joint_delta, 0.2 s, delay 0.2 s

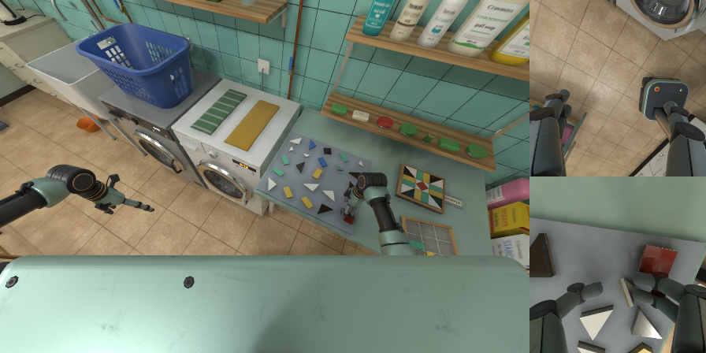R joints -1 21 87 21 -86 -164, 409 -372 23, 0 0 -100, -96 29 0, 36, tips 0 -27 130, 12 26 131, -12 26 131. L joints -30 80 103 73 -64 104, 346 512 157, 0 0 -100, 0 -100 0, 126, tips 0 75 145, 12 -74 147, -12 -74 147. Torso joints 856. Base. Camera 119 1 801, 50 0 -87, 0 -100 0

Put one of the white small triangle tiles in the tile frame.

R508494498494494500501t500500500i500500500m500500500 B500500500
